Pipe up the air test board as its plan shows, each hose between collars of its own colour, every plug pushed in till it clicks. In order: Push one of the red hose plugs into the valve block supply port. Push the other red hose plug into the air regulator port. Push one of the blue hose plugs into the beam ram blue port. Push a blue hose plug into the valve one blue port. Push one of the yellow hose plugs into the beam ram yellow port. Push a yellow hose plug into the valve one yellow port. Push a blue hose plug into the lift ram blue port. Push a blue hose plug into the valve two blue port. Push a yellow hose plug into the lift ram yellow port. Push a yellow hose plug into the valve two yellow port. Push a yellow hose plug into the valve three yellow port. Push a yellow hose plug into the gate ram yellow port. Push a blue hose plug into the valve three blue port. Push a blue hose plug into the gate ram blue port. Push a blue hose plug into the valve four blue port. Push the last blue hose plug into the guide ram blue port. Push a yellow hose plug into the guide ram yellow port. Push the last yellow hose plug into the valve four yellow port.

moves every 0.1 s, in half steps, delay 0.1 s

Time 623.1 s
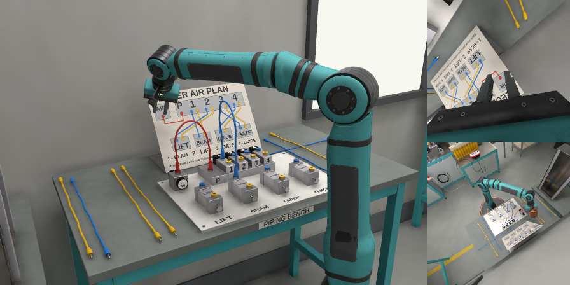C520 R445602594479577560402481490025

R352610509541456485500
R354614509538458488500
R356616508535460491500
R362618508528468495500
R374618507522476497500
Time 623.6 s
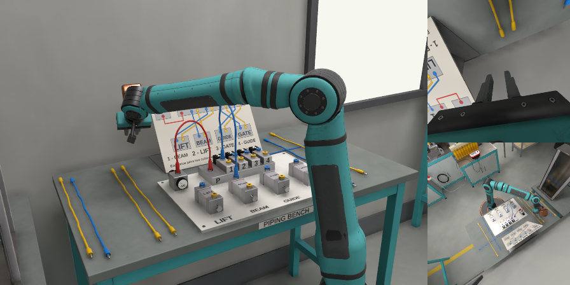C520 R418623596469563571407496463025

R403602506
R435578502
R466546500503496501500
hold
R497508499
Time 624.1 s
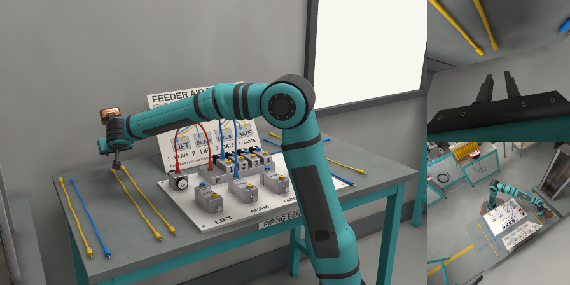C520 R402639597464558573411500455025

hold
hold
hold
R502510499
R502524499500498500500
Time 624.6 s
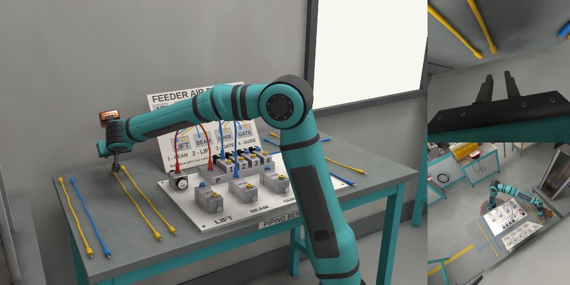C520 R402640597463557573411500455025

R502548499
R502566499500496500500
R502570499
R501564497
R502546499
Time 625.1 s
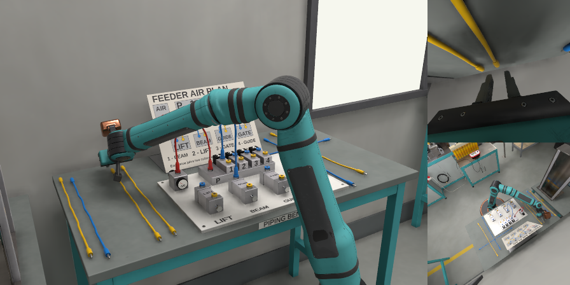C520 R402651598462557572411500454025

R503530497
hold
hold
hold
R502498499
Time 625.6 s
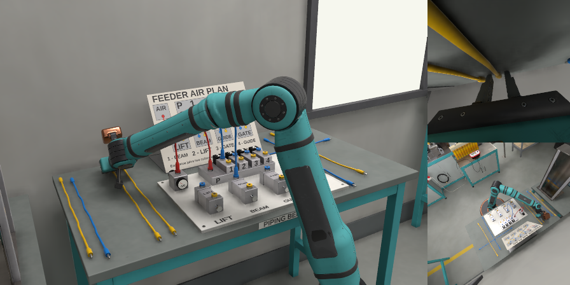C520 R402655597462557572412500453025

R502498499500500500474
hold
hold
hold
R502490499
R502478499
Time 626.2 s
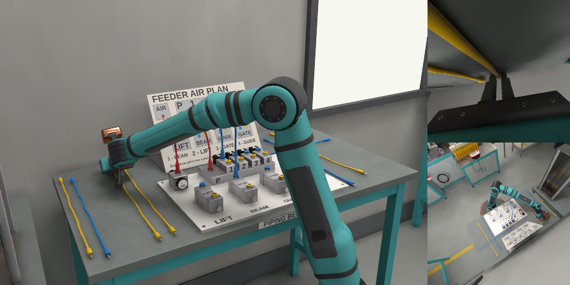C520 R402655597462557572412500453011

R502456499
R502430499
R502414499
R504414499
R502430499
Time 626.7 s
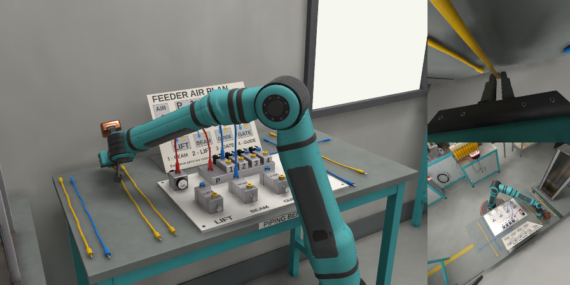C520 R402648597462558572412500453011

R502454499
R501474497
hold
hold
hold
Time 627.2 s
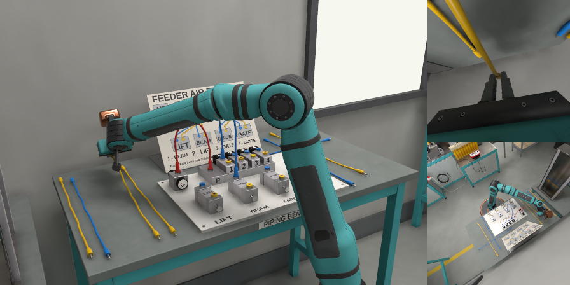C520 R402639597462558572412500453011

hold
R499478498
R493454498499500503500
R481410493495504506500
R471370488493508511500
R463338482487516519500
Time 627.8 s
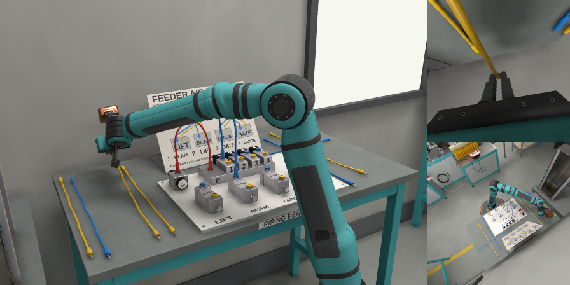C520 R401634597462558572411499454011

R463322476480520529500
R469316470476526543500
R477314461472530557500
R491314451470532570500
R506316439469532579500
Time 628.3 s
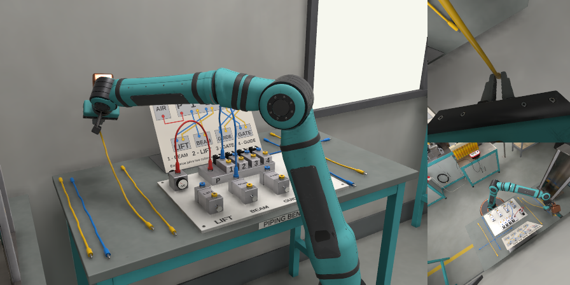C520 R394600592459558570409472469011

R531328427467530580500
R556344413464526579500
R586370401459524570500
R610398391454522561500
R631430389447522551500
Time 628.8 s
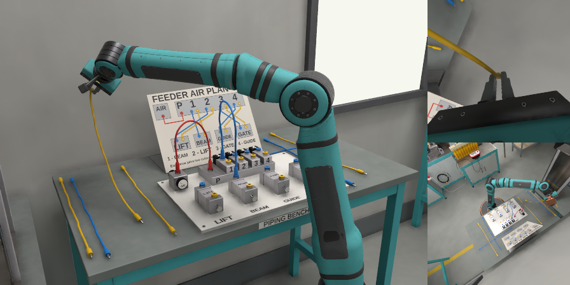C520 R401571578445550567431427497011

R645454389444520541500
R654478390442520535500
R658494391441522531500
R661508394440522528500
R663518398439524526500
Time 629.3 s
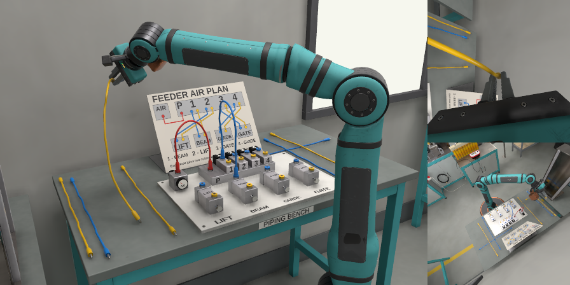C520 R428564557439555556456417533011

R664528402438524524500
R665534405438526522500
R666542409437530520500
R668548413437534520500
R669556417435542519500
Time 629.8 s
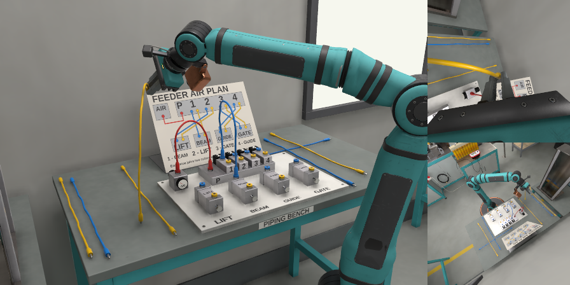C520 R455569541437563545475429566011

R668562421434548517500
R667568430433556515500
R665576439438560511500
R663584452451552503500
R663594465461542498500
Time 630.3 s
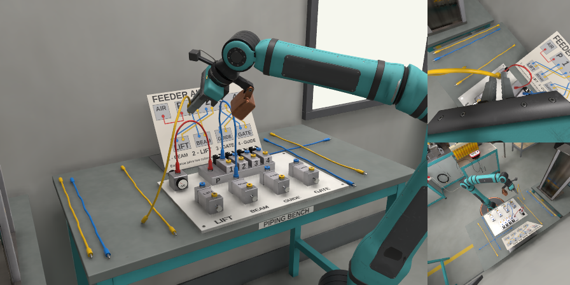C520 R489582526441573535512465593011

R655604484467534496500
R645612502468536498500
R622610520468540504500
R596604532467544508500
R576596541468544512500
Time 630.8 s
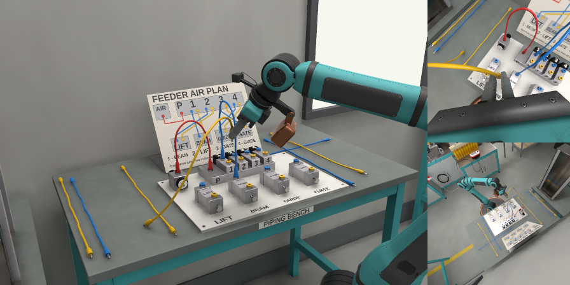C520 R514599524448580531532484593011

R553582540476534510500
R536568535485524505500
R520544523492512502500
hold
hold
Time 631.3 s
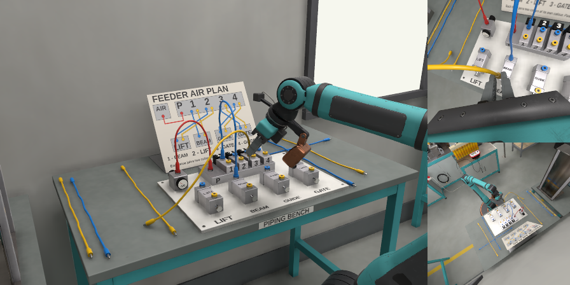C520 R525614531450581530551500586011

hold
hold
R498500501
hold
hold
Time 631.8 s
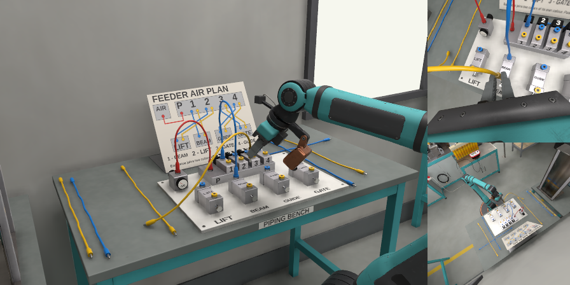C520 R525615531450581530552501585011

R496500501
R494502502
hold
hold
hold
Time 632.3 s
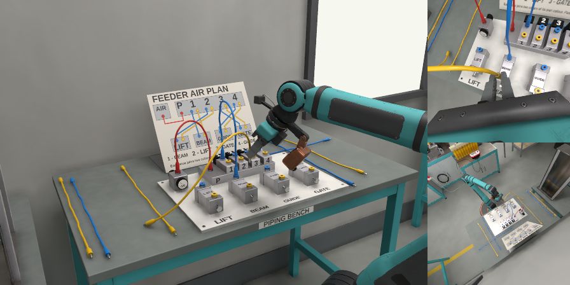C520 R525616532450581530552501585011

hold
hold
hold
R498518501
R498540501
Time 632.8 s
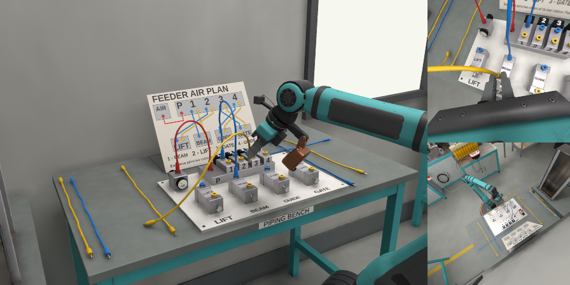C520 R525616532450581530552501585011

R498564501
R499578498
R499576498
R499566498
R500548500
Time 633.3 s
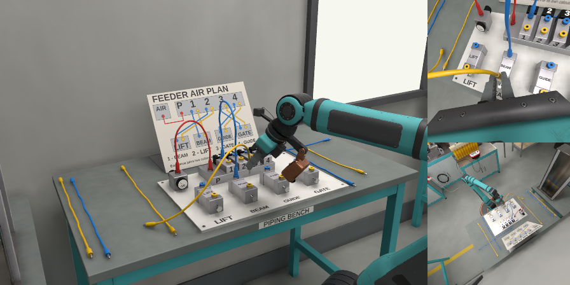C520 R525628532450581530552501585011

R500534500
R500526500
R500522500
R498522501499500498500
R498524501499500496500
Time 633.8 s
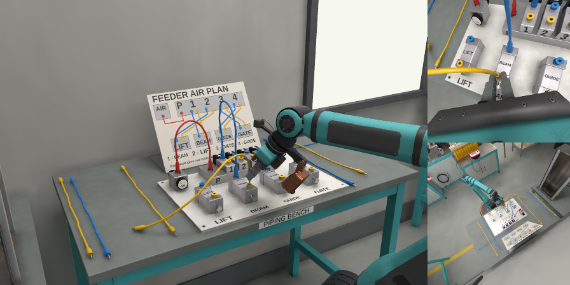C520 R525634532450581530552501585011

R496530501
R496534501498500494500
hold
hold
hold
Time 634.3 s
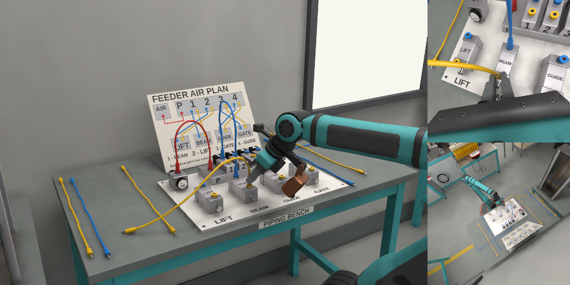C520 R525637532451582530552500585012

R496516501497500497500
hold
hold
hold
hold
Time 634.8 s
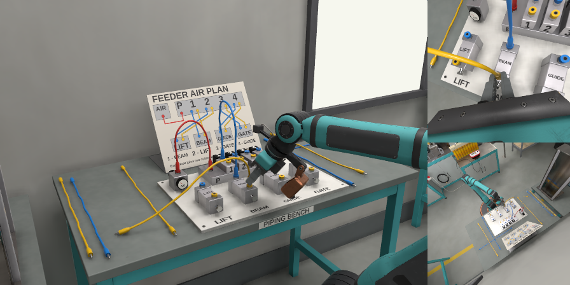C520 R525637532451582530552500585011

hold
hold
hold
hold
R498510501499500498500
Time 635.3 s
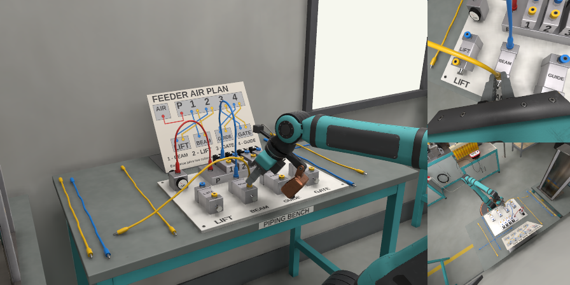C520 R525637532451582530552500585011

R498504501499500498514
R498502501
R498498501500500500500
hold
R499494498
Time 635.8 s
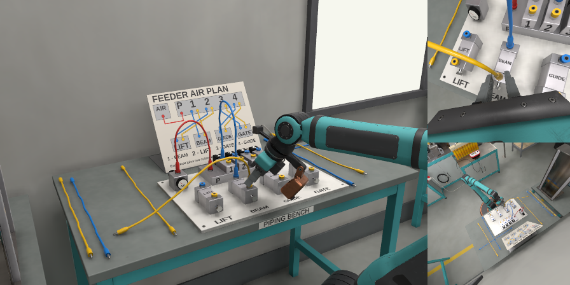C520 R525638532451582530552500585025

R507482496
R514462491
R521424487502498499500
R522390483506492498500
R498376480518476498500
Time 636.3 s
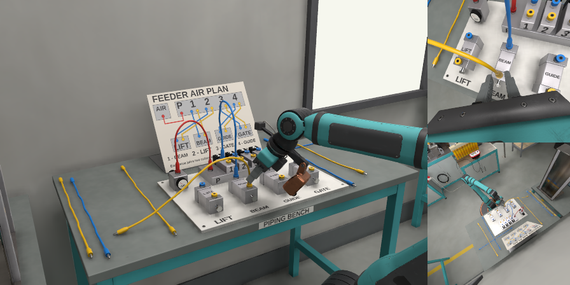C520 R526634531451582530552500585025

R470382478532460500500
R445408478545444503500
R432434478551434503500
R426456477556428503500
R426470477558426503500
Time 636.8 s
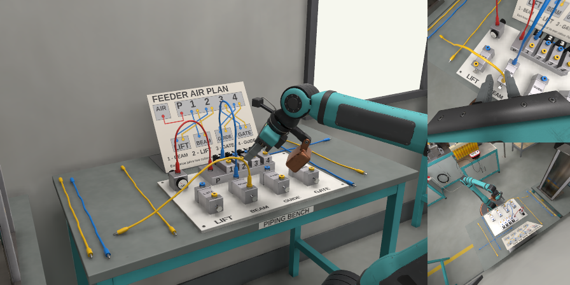C520 R521613527442575532526479594025

R426480477559426502500
R428486477561426501500
R425494476561426500500
R424500474562426497500
R422506472563428495500
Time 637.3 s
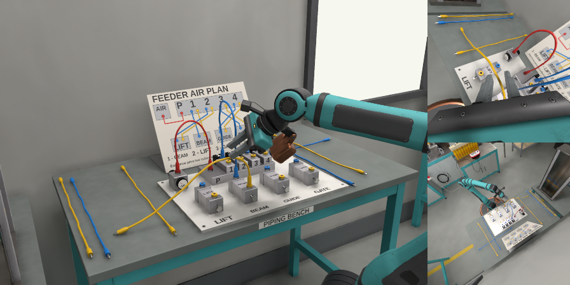C520 R509609523428564528486448584025

R419514471565430492500
R419520469564430490500
R416524468564432490500
R416528468565432492500
R416530466567432493500
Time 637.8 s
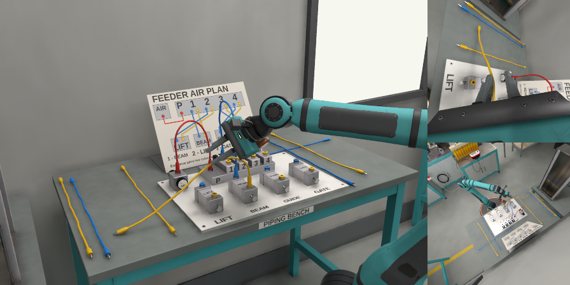C520 R494612518421559518452423542025

R418532467568434495500
R418532465570434495500
R418532465570436497500
R416532466570436497500
R415532464571438498500
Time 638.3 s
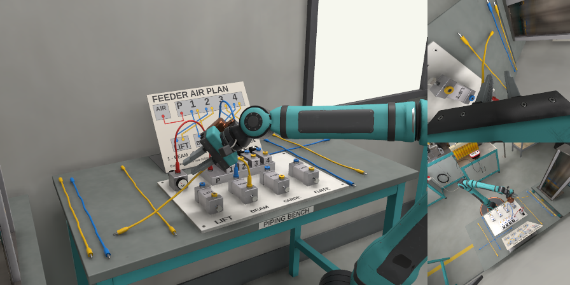C520 R477618511418557508443421477025

R418532465570438497500
R417532463570436497500
R420532465568436495500
R420534465568434495500
R420532465568436497500
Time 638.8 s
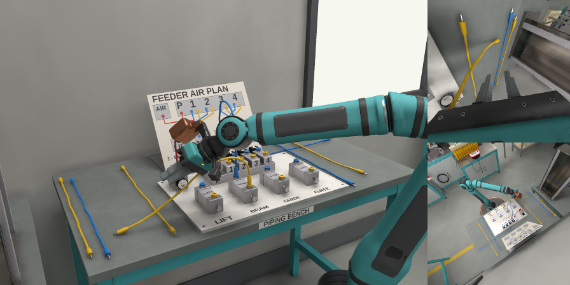C520 R462624505418557500461445426025

R417534463571436500500
R413538463570440503500
R400550456567446506500
R391560453559454508500
R404560457542468508500
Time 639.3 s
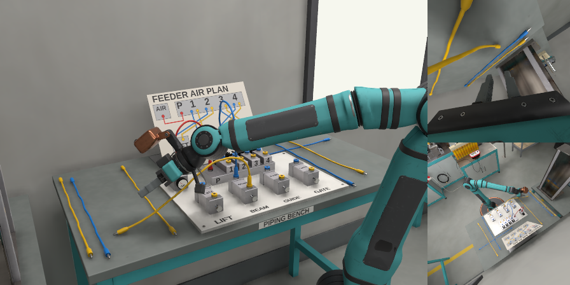C520 R447630500419559495493482402025

R429552468
R463534482
R484516490
hold
hold
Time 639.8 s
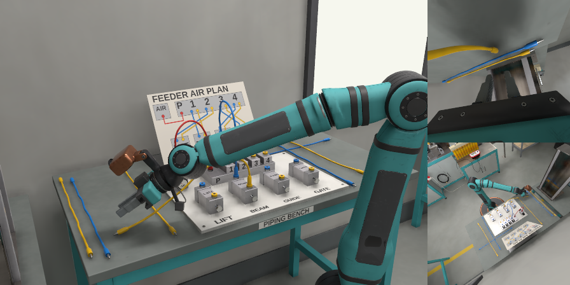C520 R434640494418557494507500400025

hold
hold
hold
R504496499
R506494498
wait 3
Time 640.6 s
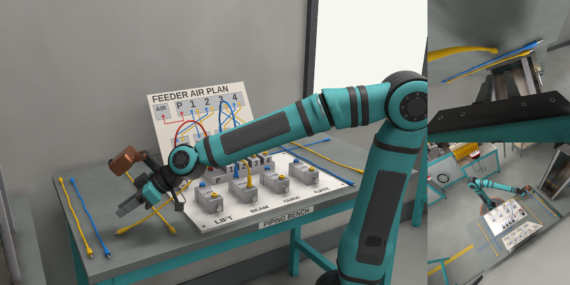C520 R434640494418557494507500400025

R501510497500496494500
R499524498502492487500
R499546498505482471500
R501560497506474460500
R502566499505476463500
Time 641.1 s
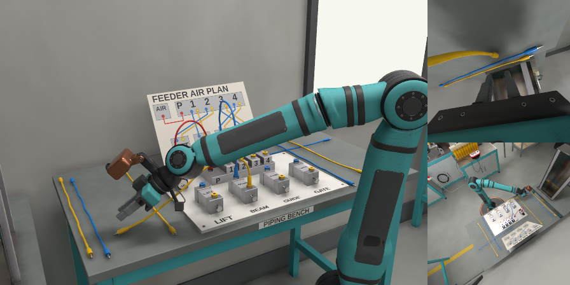C520 R434645494425566490514501401025

R502562499502484474500
R502548499502492487500
R504532499
R504518499
hold
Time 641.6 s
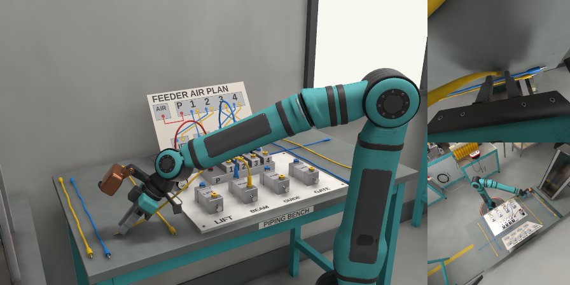C520 R434654494434574486521500402025

hold
hold
hold
R502498499500500500474
hold
hold
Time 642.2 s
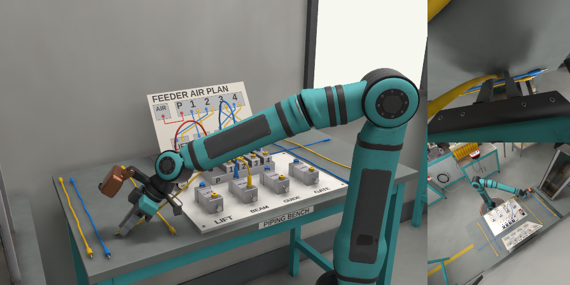C520 R434655494434574486521500402013

hold
R502490499
R502478499
R502456499
R502432499
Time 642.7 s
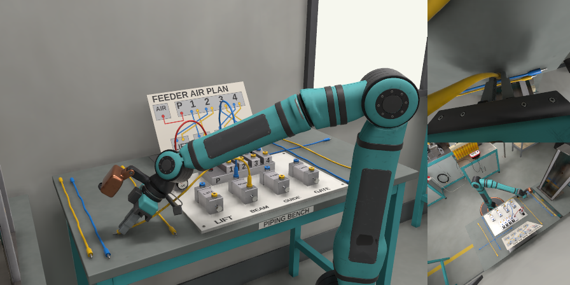C520 R434654494434574486521500402011

R502418499
R501414497
R502430499
R502452499
hold
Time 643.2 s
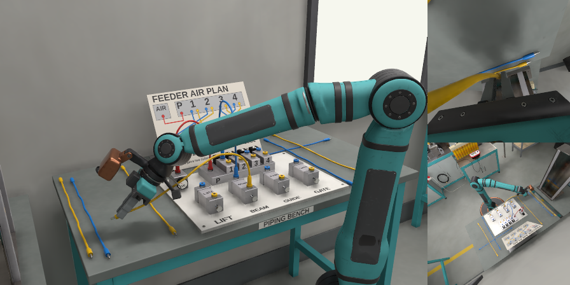C520 R434641494434574486521500402011

hold
hold
hold
R509480503
R521460512497502499500
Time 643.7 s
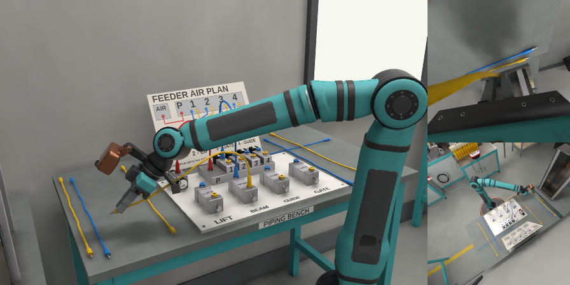C520 R434638494434574486521500402011

R544428534491508497500
R570402555484514495500
R591386574472528492500
R602376583463542491500
R604378589456558495500
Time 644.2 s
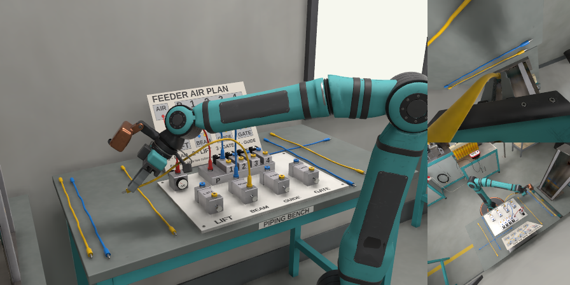C520 R446622504435574484510488401011

R604380591454570500500
R603384591454580506500
R603386591452584509500
R601386594450584508500
R600384596447582506500
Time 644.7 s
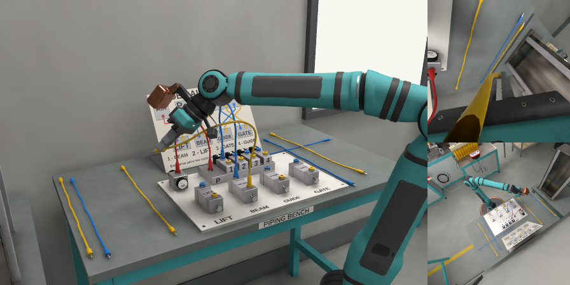C520 R464600521428569495466458416011

R599382601444580503500
R600382604444578501500
R599382607444578501500
R600384609442578502500
R597390612442580502500
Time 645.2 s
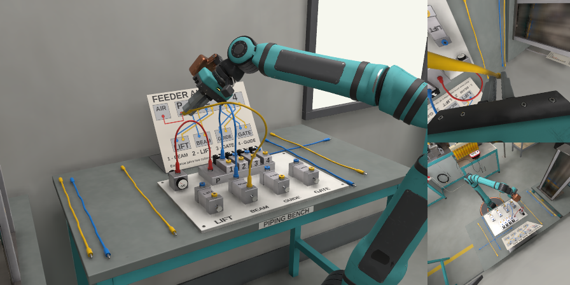C520 R483579540427568506435434463011

R597398614442580502500
R596414616441578500500
R593436615440576496500
R585472607434572492500
R573510596429566487500
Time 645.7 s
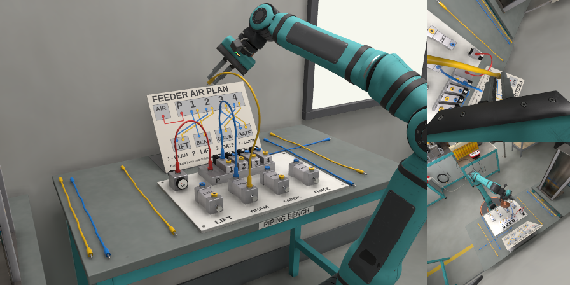C520 R499564559431571514431430518011

R558550578424556480500
R544582559421548475500
R532610540418544472500
R523630526417540470500
R515650514423538470500
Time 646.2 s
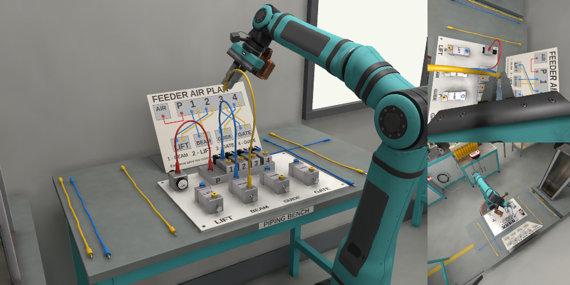C520 R509578572445583495441465573011

R509664508432532471500
R504666501451526478500
R501654497468518485500
R501620496
R501586496
